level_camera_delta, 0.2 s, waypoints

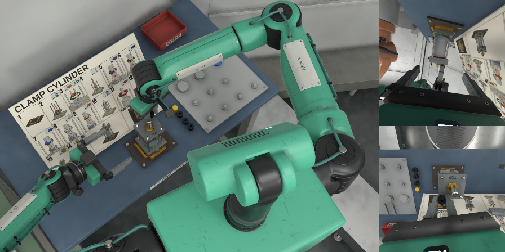R -66 1285 642, 0 100 0, -66 0 -76, 20. L -167 1298 536, 72 21 66, -67 0 74, 110. Base. Camera 1436, 4 91 42, 100 -4 0

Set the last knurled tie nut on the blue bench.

R500495500500500500492 L500500500 B500500500
